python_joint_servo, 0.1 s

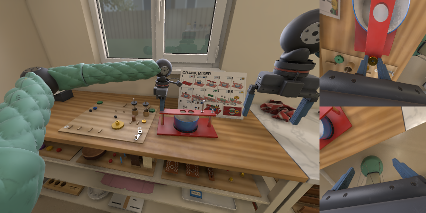R joints 113 49 -85 125 -64 99 -101, 556 -147 261, 0 0 -100, 0 -100 0, 110. L joints 105 53 -96 112 100 -92 162, 715 247 128, 0 0 -100, -97 -23 0, 25. Torso joints 505. Base. Camera 146 34 462, 82 33 -48, 37 -93 0
right.servo_j([1.981, 0.848, -1.486, 2.186, -1.126, 1.726, -1.758])
right.gripper.move(0.110)
left.servo_j([1.833, 0.924, -1.670, 1.949, 1.752, -1.613, 2.826])
left.gripper.move(0.025)
torso.move(0.505)
base.move(0.000, 0.000, 0.000)

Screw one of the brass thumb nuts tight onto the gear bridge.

left.servo_j([1.829, 0.924, -1.667, 1.949, 1.750, -1.614, 2.774])
left.gripper.move(0.016)
